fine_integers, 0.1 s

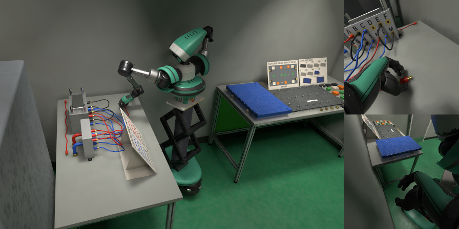R 251 -292 1140, 26 -42 -87, -94 -30 -13, 29, tips 15 25 124, 24 69 125, 6 68 125, -10 40 66, -21 39 59. L 412 296 875, 33 -5 -94, -34 -94 -7, 28, tips 15 -26 124, 24 -69 125, 6 -69 125, -10 -40 66, -21 -40 59. Base. Camera -1097 1496 2093, 52 -65 -56, -74 -66 8
25081,-29162,113996,22889,-17350,7027,2861,1473,2483,12409,2418,6873,12547,650,6817,12496,-978,4045,6595,-2146,3938,5926,41246,29597,87462,-30358,5455,-5365,2805,1511,-2555,12440,2401,-6864,12532,628,-6856,12517,-1007,-4037,6589,-2104,-3952,5936,0,0,0

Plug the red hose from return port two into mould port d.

25022,-29120,114021,22885,-17353,7030,2851,1470,2494,12409,2400,6932,12540,645,6862,12490,-980,4050,6584,-2134,3917,5922,41164,29641,86429,-30386,5467,-5332,2846,1504,-2555,12436,2406,-6916,12552,626,-6853,12521,-1010,-4048,6596,-2072,-3950,5941,-3,0,-1
